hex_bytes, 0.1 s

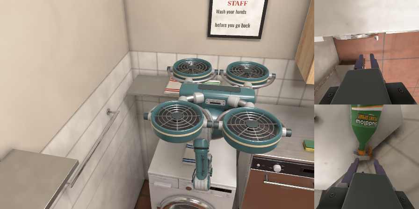R 188 1272 1598, 8 90 42, -49 -33 81, 46. L 231 1314 1016, 0 100 0, 98 0 -22, 20. Camera 2225, -3 56 83, 100 5 0

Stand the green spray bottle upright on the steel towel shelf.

7F780A8328767FE8086CD800800800800800800BE7
